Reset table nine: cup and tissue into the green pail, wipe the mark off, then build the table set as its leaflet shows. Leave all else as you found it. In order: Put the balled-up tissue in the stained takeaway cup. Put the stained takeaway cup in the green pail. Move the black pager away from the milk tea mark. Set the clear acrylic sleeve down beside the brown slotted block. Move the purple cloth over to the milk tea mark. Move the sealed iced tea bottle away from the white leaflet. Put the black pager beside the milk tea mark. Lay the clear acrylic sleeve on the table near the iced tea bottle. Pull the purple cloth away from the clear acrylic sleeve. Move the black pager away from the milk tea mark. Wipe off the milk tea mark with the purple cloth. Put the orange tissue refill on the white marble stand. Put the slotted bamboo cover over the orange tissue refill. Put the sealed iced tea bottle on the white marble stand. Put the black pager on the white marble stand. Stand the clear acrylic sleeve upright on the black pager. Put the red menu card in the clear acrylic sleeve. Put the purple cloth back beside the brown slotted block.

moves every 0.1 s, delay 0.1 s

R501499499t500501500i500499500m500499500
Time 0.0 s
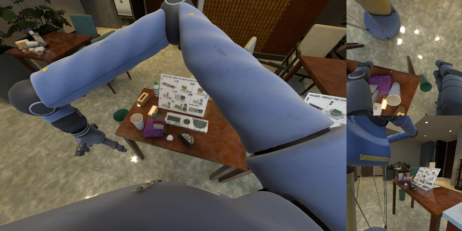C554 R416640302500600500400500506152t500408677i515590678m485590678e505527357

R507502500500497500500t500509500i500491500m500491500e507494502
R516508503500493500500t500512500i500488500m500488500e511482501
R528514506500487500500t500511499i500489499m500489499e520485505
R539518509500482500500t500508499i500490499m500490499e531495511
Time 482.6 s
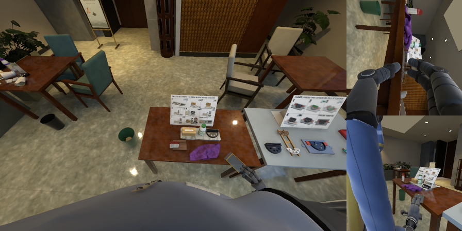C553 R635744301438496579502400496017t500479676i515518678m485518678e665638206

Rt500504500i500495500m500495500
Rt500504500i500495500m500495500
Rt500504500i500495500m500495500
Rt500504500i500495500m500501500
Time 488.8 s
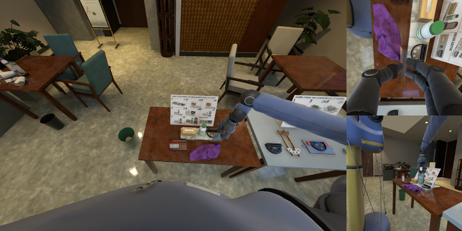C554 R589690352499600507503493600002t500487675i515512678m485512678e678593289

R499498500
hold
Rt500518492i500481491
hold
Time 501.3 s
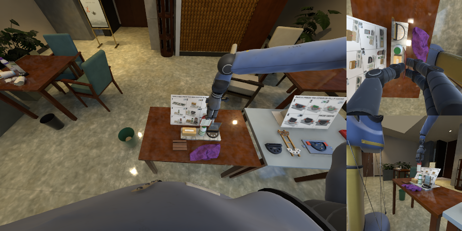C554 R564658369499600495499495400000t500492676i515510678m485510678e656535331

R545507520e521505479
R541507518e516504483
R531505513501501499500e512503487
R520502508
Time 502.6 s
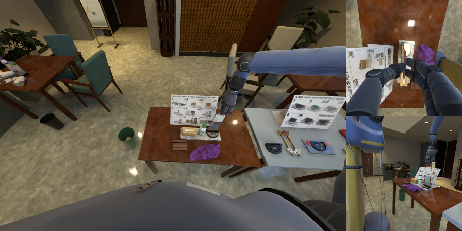C554 R590663381500600495497495400000t500492676i515510678m485510678e666537319

hold
R498502499
R498506498
R499507498
R499507499
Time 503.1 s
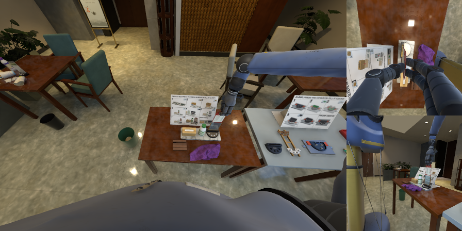C554 R590665381500600495497495400000t500492676i515510678m485510678e666538320

R499507499
R499507499
R498504499
hold
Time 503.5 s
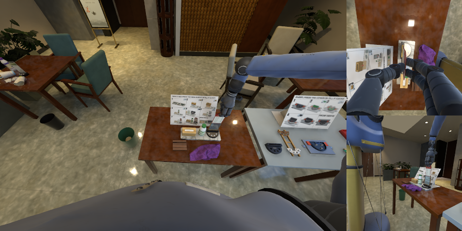C554 R590669381500600495497495400000t500492676i515510678m485510678e665540320

hold
hold
R499507499
R499516500499500500500
R499524500
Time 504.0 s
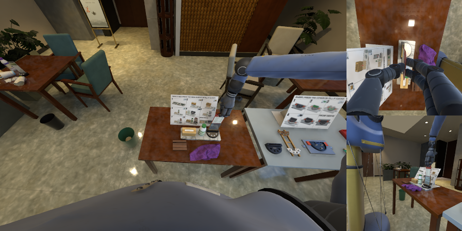C554 R590670381500600495497495400000t500492676i515510678m485510678e665541321

R499528500e494515507
R499532499e495517506
R499534499e496519506
R500529498t500520490i500482492
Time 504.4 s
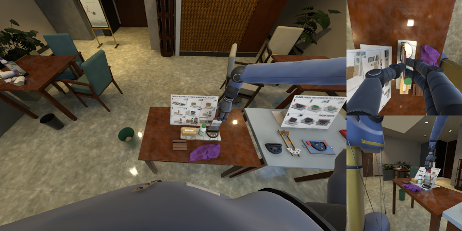C554 R590683381500600494497494400000t500492676i515510678m485510678e663547324

R499521498
R499515499
R499509499
R499504499
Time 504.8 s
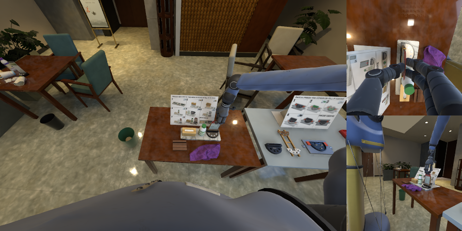C554 R590694381500600494497494400000t500492676i515509678m485510678e661554326

hold
hold
R499498499t500515492i500487494m500487494
R499497499t500505498i500495498m500495498
Rt500499500i500501500m500501500
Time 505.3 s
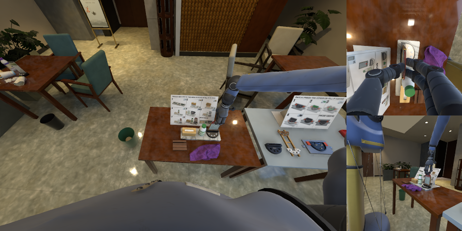C554 R590696381500600494497494400000t500492676i515510678m485510678e661554326

Rt500498500i500502500m500502500
Rt500497500i500503500m500503500
Rt500496500i500504500m500504500
Rt500490500i500508500m500508500
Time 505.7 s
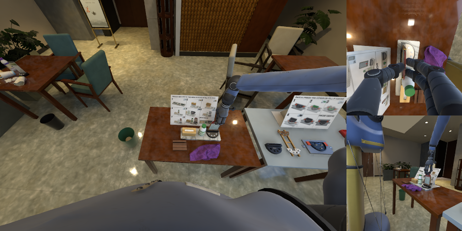C554 R590695381500600494497494400000t500489677i515512678m485512678e661554325

Rt500492500i500506500m500506500
hold
R499498499t500498500
R499491499t500491500i500509500m500509500
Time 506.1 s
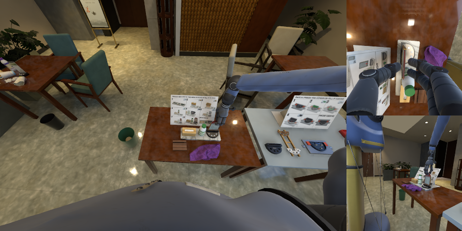C554 R590695381500600494497494400016t500480677i515519678m485519678e661554326

R499481499t500483500i500517500m500517500
R497472495500499500500t500480500i500520500m500520500
R494467488
R489473475500497500500
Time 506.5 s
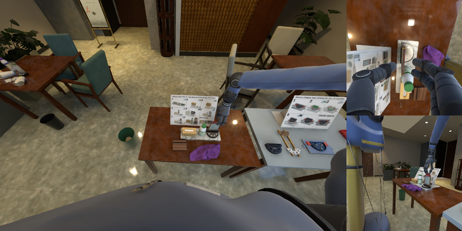C554 R590690381500600495497495400038t500469677i515529678m485529678e663551324

R484485462501495500500e508491490
R482500455501494499500
R482512456501494499500
R483524461501494500500
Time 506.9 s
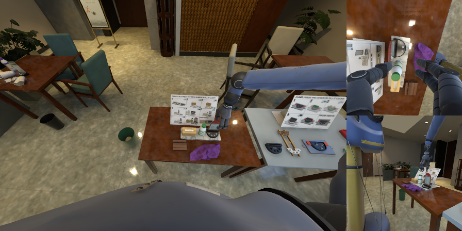C554 R585681369500600496502496400059t500458677i515540678m485540678e666546320

R486532466500495501500
R489538470500496501500e499524500
R489541472501497500500
R489541474501497500500
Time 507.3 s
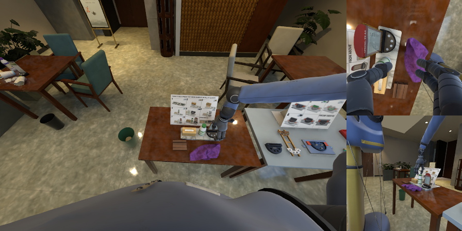C554 R579696351501600498511498401059t500458677i515540678m485540678e666556321

R490542475501496500500
R492540478501497500500
R493536480501498501500e496525499
R494527484501498501500
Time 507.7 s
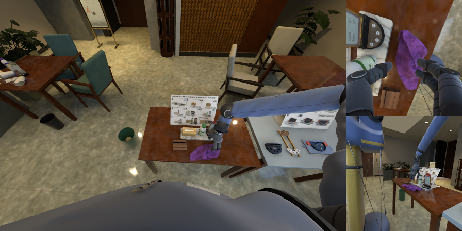C554 R575715341501600499516498401059t500458677i515540678m485540678e662570322

R495519488501498500500
R496510493
hold
hold
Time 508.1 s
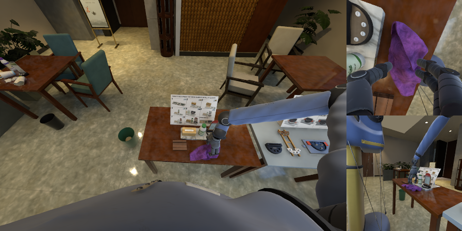C554 R573723336501600499519499402059t500458677i515540678m485540678e660576323

hold
hold
R499507499
R499516499
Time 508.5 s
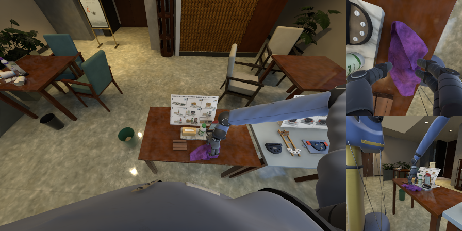C554 R573724336501600500519500402059t500458677i515540678m485540678e661576323

R500521499e503520491
R500522498501500501500e506525484
R500520498e504521487
R499515498
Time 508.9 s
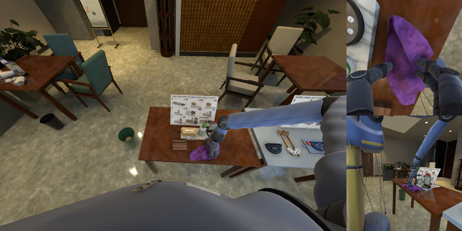C554 R573734336500600500519500402059t500458677i515540678m485540678e661584320

R499508499
hold
R499501499m500501501
hold
